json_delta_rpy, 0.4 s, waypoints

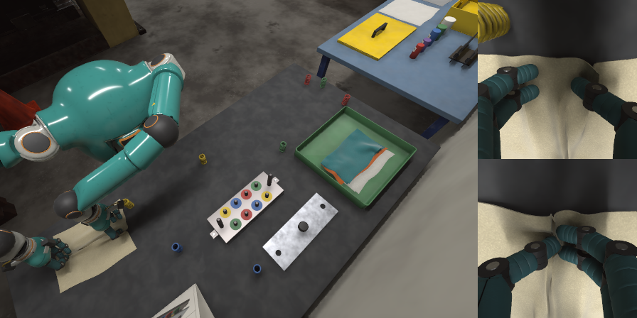R 330 -400 15, -2 0 -100, -100 4 2, 0, tips 0 -6 142, 12 7 144, -12 8 145. L 351 -218 16, -3 0 -100, 98 -20 -3, 31, tips 0 22 144, 12 -27 146, -12 -26 146. Base. Camera 804 19 777, -43 29 -86, 64 77 -5

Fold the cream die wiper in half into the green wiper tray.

{"right": {"position": {"x": 1.0, "y": -0.1, "z": -2.4}, "rotation": {"roll": 0.1, "pitch": 0.0, "yaw": 0.0}, "thumb": {"thumb_x": 0.0, "thumb_y": 20.0, "thumb_z": -12.5}, "index": {"index_x": 0.0, "index_y": -17.0, "index_z": -8.3}, "middle": {"middle_x": 0.0, "middle_y": -18.1, "middle_z": -8.7}}, "left": {"position": {"x": 0.7, "y": 0.3, "z": -4.7}, "rotation": {"roll": 0.2, "pitch": 0.1, "yaw": 0.0}, "grip": 0.49, "thumb": {"thumb_x": 0.0, "thumb_y": 21.2, "thumb_z": 3.1}, "index": {"index_x": 0.0, "index_y": -12.5, "index_z": 1.2}, "middle": {"middle_x": 0.0, "middle_y": -12.1, "middle_z": 1.2}}, "base": {"forward": 0.0, "left": 0.1, "turn_left": 0.0}}
